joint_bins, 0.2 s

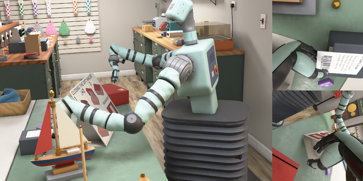R joints 63 42 -22 67 144 -128 -58, 574 -187 171, 24 25 -94, -62 78 5, 28, tips 13 19 104, 18 59 105, 3 60 105. L joints 31 47 3 79 89 -87 -162, 622 434 80, 92 -25 -29, 34 19 92, 30, tips 13 -18 105, 18 -61 106, 3 -60 105. Torso joints 231. Base. Camera -270 1699 664, 34 -90 -26, -94 -34 -4

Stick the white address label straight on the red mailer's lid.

128 128 128 128 128 128 128 90 128 128 128 128 128 128 128 128 128 129 128 128 127 128 128 127 95 128 128 128 128 128 128 128 128 128 128 128 128 128
